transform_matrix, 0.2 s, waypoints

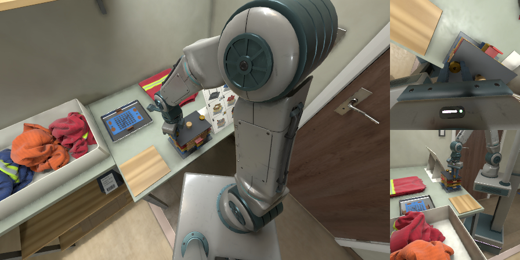R 325 279 136, 0 0 -100, 99 -17 0, 26. Base. Head 6 57. Camera -7 157 702, 54 5 -84, 10 -100 0
matrix: 0.172 0.985 0.000 0.325 0.985 -0.172 -0.002 0.279 -0.001 0.000 -1.000 0.136; gripper: 0.026
base: 0.000 0.000 0.000
head: 0.099 1.000

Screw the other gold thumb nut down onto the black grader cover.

matrix: 0.551 0.835 0.000 0.324 0.835 -0.551 -0.002 0.279 -0.002 0.001 -1.000 0.136; gripper: 0.000
